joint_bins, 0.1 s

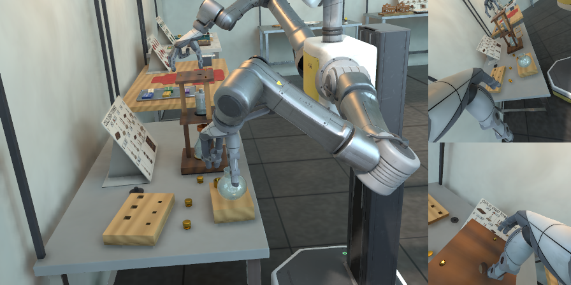R joints -35 133 53 130 88 -56 72, 547 -267 417, 0 0 -100, 100 1 0, 89, tips 10 -1 134, 26 104 135, 7 104 135, -11 45 66. L joints 3 76 31 110 114 -99 -37, 442 520 315, 0 0 -100, -45 89 0, 104, tips 9 10 133, 26 -108 136, 7 -112 135, -11 -44 71. Torso joints 655. Base. Camera 455 1425 727, 1 -94 -35, -100 2 -7

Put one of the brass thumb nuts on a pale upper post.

133 116 128 129 135 124 112 219 128 128 128 128 128 128 128 128 128 128 128 128 128 128 128 128 128 128 128 255 128 128 128 128 128 128 128 128 128 128 128 128 128 128 128 128
